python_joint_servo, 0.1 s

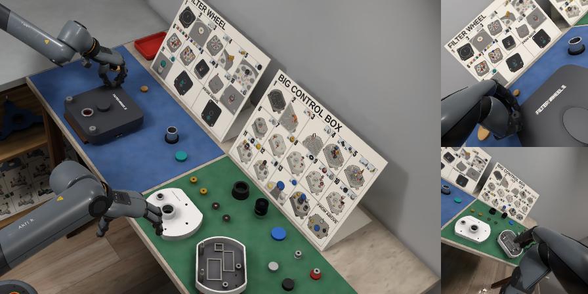R joints 77 120 -63 120 -78 60 -156, 464 -317 1096, 0 0 -100, 100 0 0, 96, tips 17 -13 122, 29 106 123, 6 107 125, -18 107 121. L joints 94 97 -113 118 58 -40 66, 586 368 927, 0 1 -100, -99 -13 0, 12, tips 17 -33 123, 25 -62 124, 6 -62 123, -13 -42 57. Torso joints 599. Base. Camera 291 -1117 2180, 30 64 -71, 93 -35 8
right.servo_j([1.337, 2.098, -1.097, 2.099, -1.365, 1.054, -2.718])
right.gripper.move(0.096)
right.move_thumb(0.017, -0.013, 0.122)
right.move_index(0.029, 0.106, 0.123)
right.move_middle(0.006, 0.107, 0.125)
right.move_ring(-0.018, 0.107, 0.121)
left.servo_j([1.644, 1.687, -1.970, 2.060, 1.017, -0.704, 1.153])
left.gripper.move(0.012)
left.move_thumb(0.017, -0.033, 0.123)
left.move_index(0.025, -0.062, 0.124)
left.move_middle(0.006, -0.062, 0.123)
left.move_ring(-0.013, -0.042, 0.057)
torso.move(0.599)
base.move(0.000, 0.000, 0.000)

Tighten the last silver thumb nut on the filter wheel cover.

right.servo_j([1.336, 2.095, -1.097, 2.097, -1.367, 1.054, -2.717])
left.servo_j([1.668, 1.699, -1.962, 1.993, 1.364, -0.555, 0.583])
left.gripper.move(0.000)
left.move_thumb(0.018, -0.043, 0.120)
left.move_index(0.025, -0.057, 0.123)
left.move_middle(0.006, -0.059, 0.122)
left.move_ring(-0.013, -0.042, 0.056)
